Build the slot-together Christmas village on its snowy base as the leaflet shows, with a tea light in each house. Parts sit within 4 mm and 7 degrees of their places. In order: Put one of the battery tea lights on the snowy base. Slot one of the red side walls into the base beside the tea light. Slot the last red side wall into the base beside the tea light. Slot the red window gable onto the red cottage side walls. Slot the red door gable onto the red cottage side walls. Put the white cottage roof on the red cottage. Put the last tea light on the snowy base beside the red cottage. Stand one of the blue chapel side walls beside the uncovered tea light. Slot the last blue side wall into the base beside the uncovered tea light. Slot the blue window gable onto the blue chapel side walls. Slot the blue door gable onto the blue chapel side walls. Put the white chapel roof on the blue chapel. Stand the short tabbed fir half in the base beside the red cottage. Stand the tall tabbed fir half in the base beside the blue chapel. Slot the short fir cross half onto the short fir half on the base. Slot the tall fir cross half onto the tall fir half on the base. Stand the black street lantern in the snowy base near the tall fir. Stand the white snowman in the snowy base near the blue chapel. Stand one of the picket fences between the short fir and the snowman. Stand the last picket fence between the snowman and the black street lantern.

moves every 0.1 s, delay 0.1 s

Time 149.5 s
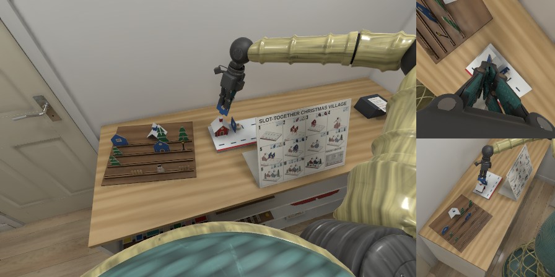C548 R524631423478598498573517567002e633551356 E476549

R545520515497514502500
R541526514496515502500
R534532512496516503500
R526537509496516503500
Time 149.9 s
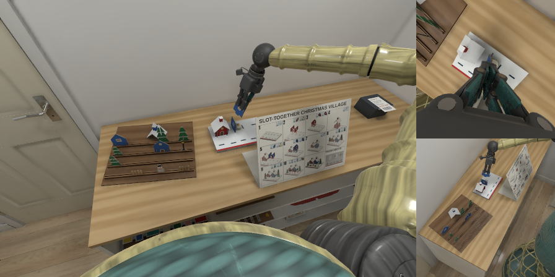C548 R543641430474597498584524548002e641558350 E476549

R516535505497514502500
R509531502497511502500e501513501
R503523500498508501500
R501517500499505501500
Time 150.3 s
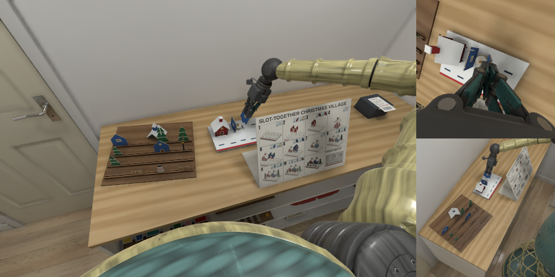C548 R550657432470595497591529529002e642563349 E476549

R499511499
R499507499500501500500
hold
hold
